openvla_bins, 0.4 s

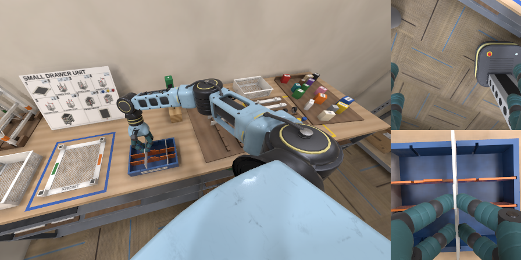R -238 82 617, 6 84 54, -98 15 -12, 0, tips 18 -7 130, 19 6 130, -19 8 130, -19 -5 130. L -534 247 138, 0 60 80, 75 -53 40, 112, tips 19 66 131, 19 -66 131, -19 -66 131, -19 66 131. Base. Head -41 53. Camera 1403, 0 -60 -80

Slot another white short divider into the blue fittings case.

122 129 128 126 126 124 0 128 128 128 128 128 128 128 128 128 128 128 128 128 128 128 128 128 128 255 128 128 128 128 128 128 128 128 128 128 128 128 128 128 128 128 128
